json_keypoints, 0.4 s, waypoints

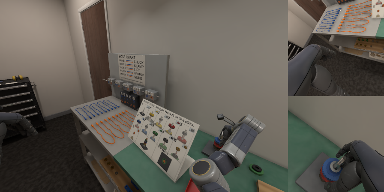R 626 -507 107, 16 20 -97, 79 -61 0, 46, tips 15 5 124, 15 88 125, 7 43 74, -10 40 66, -21 39 60. L 428 341 332, 0 0 -100, -100 0 0, 96, tips 15 12 123, 21 -106 124, 4 -106 125, -13 -107 122, -28 -104 102. Base. Camera 127 -8 595, 93 -9 -37, -9 -100 0
{"right": {"points": [607.2, -530.9, 222.8, 600.0, -486.4, 106.8, 651.8, -526.8, 106.7], "thumb": [14.7, 4.9, 124.5], "index": [14.6, 88.1, 125.5], "middle": [6.6, 43.1, 73.9], "ring": [-9.6, 40.4, 66.0], "little": [-21.0, 38.8, 59.8]}, "left": {"points": [428.7, 341.3, 451.8, 370.5, 341.2, 331.9, 486.5, 341.2, 331.6], "thumb": [15.0, 12.0, 123.1], "index": [21.1, -105.7, 124.2], "middle": [4.0, -106.2, 125.3], "ring": [-12.5, -106.9, 121.6], "little": [-28.2, -104.4, 102.2]}, "base": [0.0, 0.0, 0.000]}

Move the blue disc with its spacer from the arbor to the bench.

{"right": {"points": [607.2, -531.2, 223.1, 610.4, -494.7, 107.1, 641.5, -519.0, 107.1], "thumb": [15.6, 22.3, 123.6], "index": [16.4, 68.1, 124.6], "middle": [6.6, 43.1, 71.9], "ring": [-9.6, 40.4, 64.0], "little": [-21.0, 39.8, 57.8]}, "left": {"points": [428.8, 341.2, 451.8, 370.6, 341.1, 331.8, 486.6, 341.1, 331.7]}}
